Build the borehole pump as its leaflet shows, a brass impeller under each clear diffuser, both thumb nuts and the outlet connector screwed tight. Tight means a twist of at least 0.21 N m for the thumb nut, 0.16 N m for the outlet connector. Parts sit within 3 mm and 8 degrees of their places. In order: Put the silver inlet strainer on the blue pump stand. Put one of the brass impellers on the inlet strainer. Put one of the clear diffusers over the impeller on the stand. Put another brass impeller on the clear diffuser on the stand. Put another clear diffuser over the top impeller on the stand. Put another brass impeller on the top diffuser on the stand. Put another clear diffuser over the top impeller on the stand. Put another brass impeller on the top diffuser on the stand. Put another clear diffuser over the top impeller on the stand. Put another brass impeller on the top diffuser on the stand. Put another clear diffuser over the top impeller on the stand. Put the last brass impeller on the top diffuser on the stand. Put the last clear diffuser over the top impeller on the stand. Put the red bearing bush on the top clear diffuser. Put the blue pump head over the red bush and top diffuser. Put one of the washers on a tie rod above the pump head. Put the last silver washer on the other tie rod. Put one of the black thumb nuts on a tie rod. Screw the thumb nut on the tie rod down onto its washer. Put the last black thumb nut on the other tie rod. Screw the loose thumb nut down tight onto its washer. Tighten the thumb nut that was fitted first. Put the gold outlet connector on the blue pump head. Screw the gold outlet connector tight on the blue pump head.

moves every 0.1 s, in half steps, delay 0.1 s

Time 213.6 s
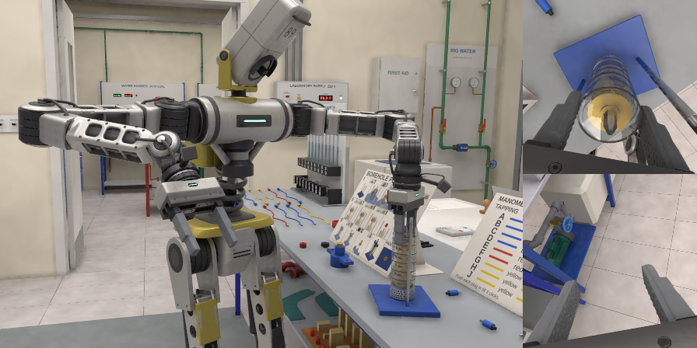C507 R481554437546569445423500436065e388505489 L589576528500600500436500423072e603508598

hold
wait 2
L500492500
L500478500
L500456500
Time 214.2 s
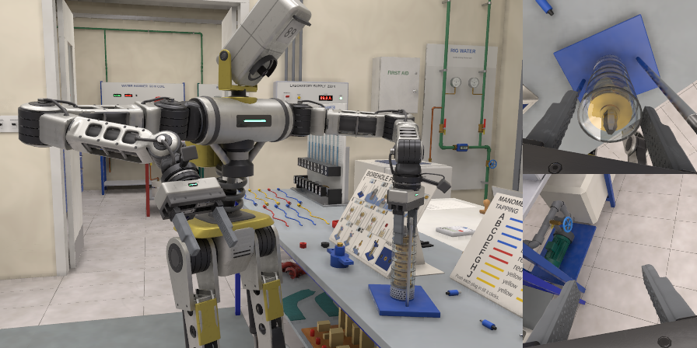C507 R482554437546569445423500436065e388505489 L589575528500600500436500423066e603507598

L500434500
L499422503500502500482
L499422507499504498500
L501438515498508496500
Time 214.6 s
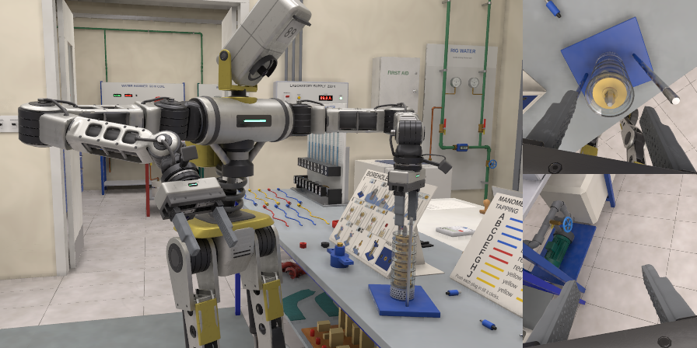C507 R481554437546569445423500436065e388505489 L589561528500600500435500424051e603501600

L501462529495516494500
L501488545491522491500
L501510558488528490500
L500532565487532489500
